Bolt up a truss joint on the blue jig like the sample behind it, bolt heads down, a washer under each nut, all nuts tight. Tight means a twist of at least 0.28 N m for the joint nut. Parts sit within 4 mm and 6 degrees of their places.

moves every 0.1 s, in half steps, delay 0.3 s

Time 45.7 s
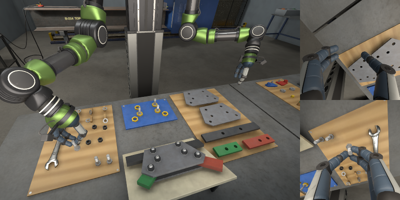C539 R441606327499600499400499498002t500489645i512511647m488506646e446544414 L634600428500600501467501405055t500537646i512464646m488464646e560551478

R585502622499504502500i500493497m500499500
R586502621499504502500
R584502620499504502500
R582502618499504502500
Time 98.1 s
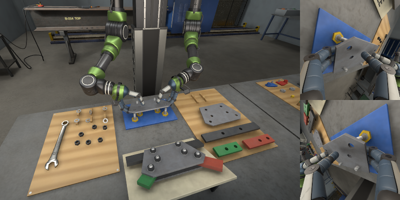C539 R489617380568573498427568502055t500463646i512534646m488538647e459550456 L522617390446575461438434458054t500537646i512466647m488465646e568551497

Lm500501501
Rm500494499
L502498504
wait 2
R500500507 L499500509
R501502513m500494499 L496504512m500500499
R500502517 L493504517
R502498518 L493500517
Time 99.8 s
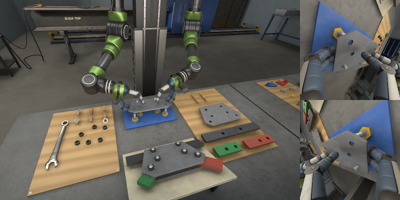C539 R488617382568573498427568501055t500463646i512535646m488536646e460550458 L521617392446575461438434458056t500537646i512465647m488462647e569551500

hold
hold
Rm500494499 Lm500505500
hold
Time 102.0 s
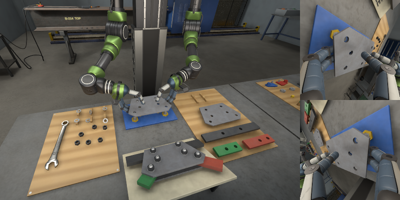C539 R489615380568573499427568500055t500463646i512536647m488535647e459550456 L521615391446575461439433457055t500537646i512464647m488465647e568551499

hold
hold
Rm500498500 Li500503499m500502500
Rm500499500 Li500504499
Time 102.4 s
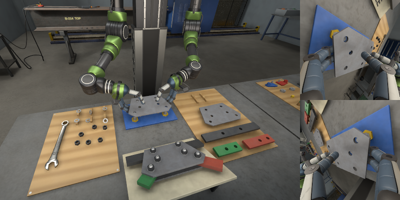C539 R489615380568573499427568500055t500463646i512537647m488535646e459550456 L521615391446575461439434457056t500537646i512463647m488465646e568551499

hold
Ri500496500
Ri500496499 Li500505499
hold
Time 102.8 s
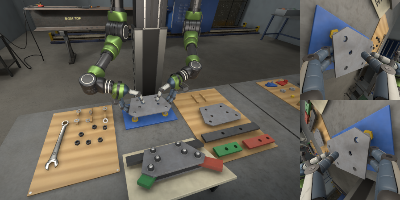C539 R489615380568573499427568500055t500463646i512537647m488535646e459550456 L521615391446575461439433457056t500537646i512463647m488464646e568551499

Ri500495499 L502498504
R499498504497500500500 L502500504497500498500i500505499
R499500504496500499500 L502502504
R499502504 L500504503497500498500i500505499
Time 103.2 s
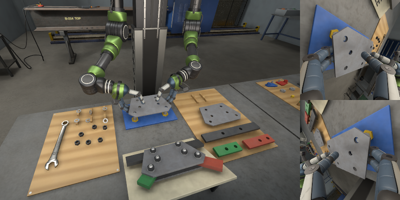C539 R489615380568573499427568500055t500463646i512537647m488535647e459550456 L521615391446574461439433457056t500537646i512463647m488464646e568551499

R500504503m500499500 L500504503i500505499
R500504503 L500504503
R500504503 L500502503
hold
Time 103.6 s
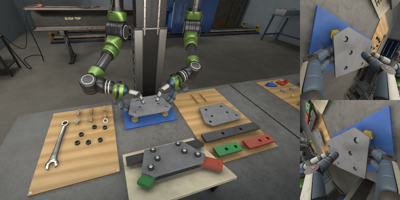C539 R489616380569573498427569499055t500463646i512536647m488535647e459550456 L521616391447574459438433458056t500537646i512464646m488464646e568551499

Lm500503501
R500496503499500502500i500495500 Li500505500
R500496503
hold
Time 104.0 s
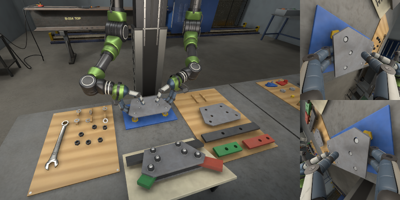C539 R489617380569572498428569499055t500463646i512536646m488536647e459550456 L521617390447574459438433459055t500537646i512464646m488464646e568551499

Ri500495499 Li500506499m500503499
hold
R500502503i500494499m500498499 L502502504
R501510506 L502512504
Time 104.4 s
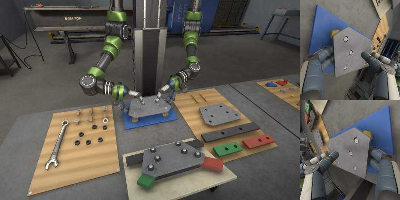C539 R489617380569573498427569499056t500463646i512537647m488536647e459550456 L521617391447574459438433459056t500537646i512464647m488464647e568551499

R501520506m500497500 L502524504
R499524504m500498500 L502530504
R498522503 L504528505
R493516503 L507518507m500502499
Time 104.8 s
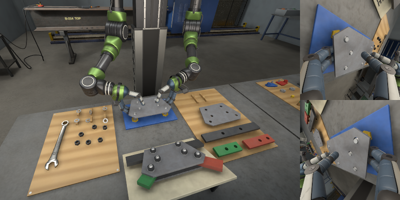C539 R489619380569573498427569499055t500463646i512536646m488536646e459549455 L521619391447574459438433459055t500537646i512464646m488465647e568551498

R489508502 L510508507
R486502502 L512502511
R486498502 L512498511
R486496502i500497500 L512496511i500504500
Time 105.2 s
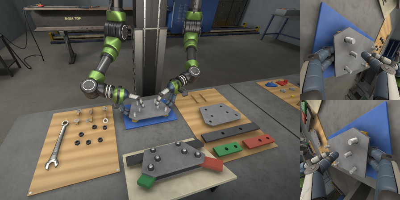C539 R488622380569572498428569499054t500463646i512535646m488536646e458549453 L521623391447574459438433459054t500537646i512465646m488465646e568550496

R485496504 L513496512
R485496504 L515496513i500503500m500502500
R482496504i500497499m500498500 L517496514
R478494504 L518496516i500504499
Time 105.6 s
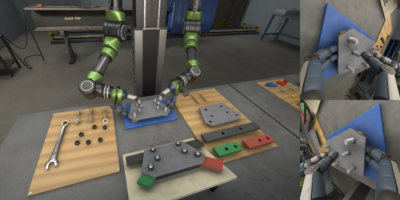C539 R486622380569572498428569499054t500463646i512535647m488536646e457549452 L523623392447574459438433459055t500537646i512465647m488464646e568551497

R479494502i500497499 L516500516i500501499m500501500
Li500498500m500499500
Ri500499500m500499500 Li500497500
R499500502i500502501m500501500 Li500497500
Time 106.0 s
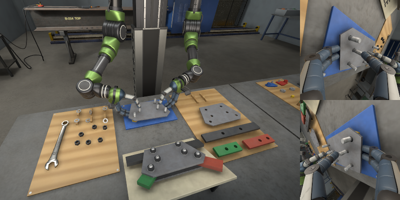C539 R483622381569573498427569499055t500463646i512536647m488536647e457549451 L525622394447574459438433459053t500537646i512468646m488466646e569551499

Li500498500
Ri500502500
Rm500501500 L500498503
hold
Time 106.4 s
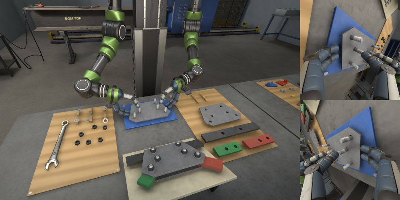C539 R482622380568573498427568499054t500463646i512535647m488535646e456549451 L526623395447574459438433459055t500537646i512465646m488465646e569551500

hold
R502498504
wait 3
R500458503 L502462501
R500420503 L502428501
R500388503 L503396502
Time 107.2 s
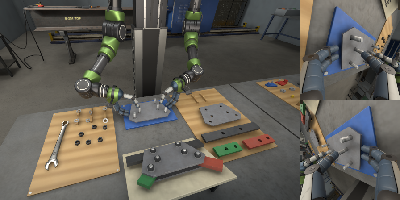C539 R482622381568573498427568499055t500463646i512535646m488535646e456549451 L526623395447574459438433459055t500537646i512465646m488465646e569551500

R496382505500502503500 L508386503500502500500
R473396507501510513500 L525394493504518491500
R446420510502520521500 L547412479510536483500
R423450514503528530500 L571444470515554469500
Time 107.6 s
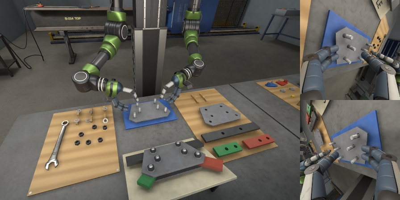C539 R482611381568573498427568499055t500463646i512535646m488535646e458550456 L527612395447575459438433459055t500537646i512465646m488465646e569551504

R415472515505532533500 L588470463518566458500
R410486516508534537500 L598488462517574453500
R407490517509534539500 L602492460513578451500
R404492517512534538500 L602494460507580449500
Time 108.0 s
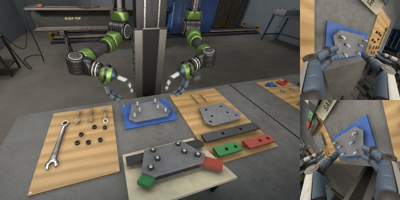C539 R471599382556582491418557510055t500463646i512535646m488535646e461551466 L535599391450583476421445472055t500537646i512465646m488465646e569550494

R404492517512534538500 L602492458502580450500
R402492516515534538500 L598492460493578448500
R403494514516536536500 L596492463483576448500
R405496516519536536500 L591494467470572449500
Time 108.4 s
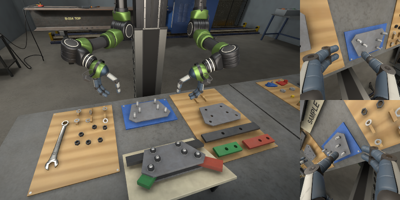C539 R458598384539591487412541526055t500463646i512535646m488535646e463551470 L550599386466594496406466502055t500537646i512465646m488465646e572547476

R406496514519536536500 L587494469462570450500
R406496514522534535500 L588494470458568452500
R411494510521532532500 L593496471461570452500
R435496508515524523500 L598498467467574454500
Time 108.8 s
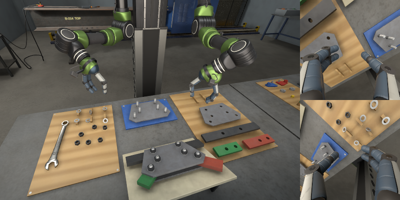C539 R442597386518598491413520546055t500463646i512535646m488535646e464551472 L565598379492599494409495542055t500537646i512465646m488465646e574541461

L604498461474578457500
L608500459478582465500
L606500463481582472500
L577500474487560481500
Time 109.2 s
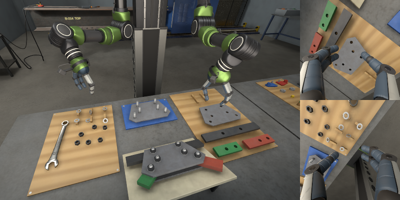C539 R429597387502600499420502560055t500463646i512535646m488535646e463551469 L581598373510595472435528570055t500537646i512465646m488465646e574542462

L544498487494536488500
L518498496
hold
hold
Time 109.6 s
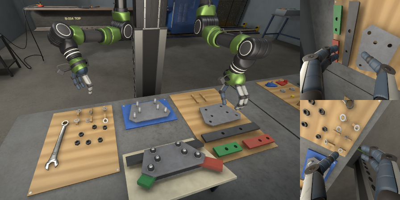C539 R428597387500600500421500562055t500463646i512535646m488535646e463551469 L595598367510591459471542586055t500537646i512465646m488465646e577541460

hold
B501500500
B508500500
B520500499
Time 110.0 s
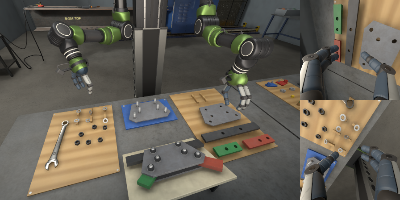C539 R428597387500600500421500562055t500463646i512535646m488535646e463551469 L597598367510590458476543587055t500537646i512465646m488465646e578540459

B530500499
R503502492 B533501499
B527501499
B514500499
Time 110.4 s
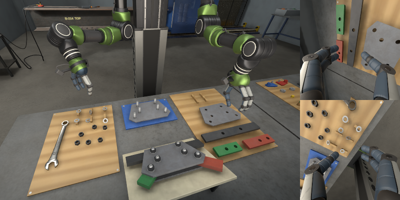C539 R429597383500600499421500562055t500463646i512535646m488535646e464551465 L598597363510590458476544587055t500537646i512465646m488465646e579540455

hold
hold
hold
hold
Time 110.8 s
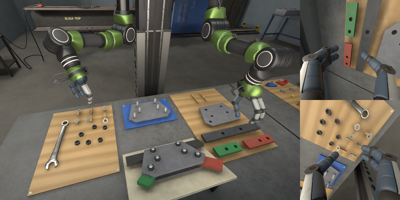C539 R433598371499600501421499562055t500463646i512535646m488535646e467551455 L601599350509591459476542587055t500537646i512465646m488465646e582540445

hold
hold
hold
hold
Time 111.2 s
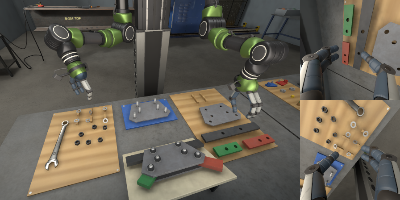C539 R431597375500600499422500562055t500463646i512535646m488535646e467551456 L600597354510590458476543587055t500537646i512465646m488465646e582540446

hold
hold
hold
hold
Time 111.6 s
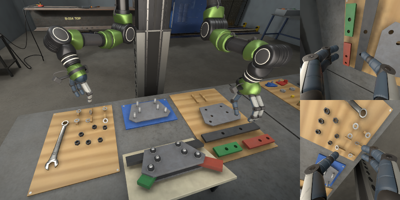C539 R432597373500600500421500562055t500463646i512535646m488535646e467551455 L601598352510590458476543587055t500537646i512465646m488465646e582540445

hold
R502502501 L502504501
R500512503e500514500 L499514504e500514500
R501530506e500532500 L499528504e500532500
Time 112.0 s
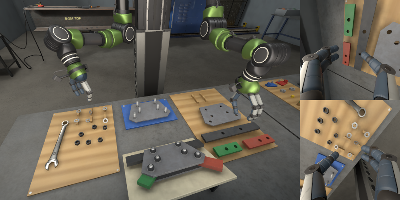C539 R432597374500600500421500562055t500463646i512535646m488535646e467551456 L600598353510590458476543587055t500537646i512465646m488465646e582540445

R499546504e498548499 L499544504e501548498
R500550503e498554499 L500550503e500554497
R500542500e498548499 L502544501e501546498
R500526500
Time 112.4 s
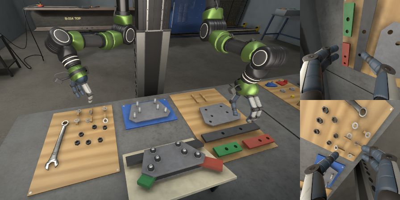C539 R432600374500600500421500562055t500463646i512535646m488535646e467552456 L600601353510590458476543587055t500537646i512465646m488465646e582542445

hold
hold
hold
hold
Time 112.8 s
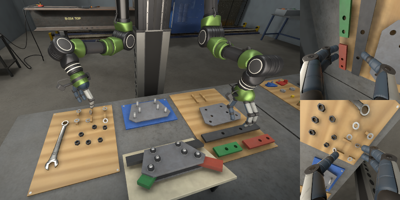C539 R432606374500600500421500562055t500463646i512535646m488535646e467560455 L601607352510590458476543587055t500537646i512465646m488465646e582550445

R500500503
hold
L500502500502500501500
L502516501515500503500
L504532501530500507500
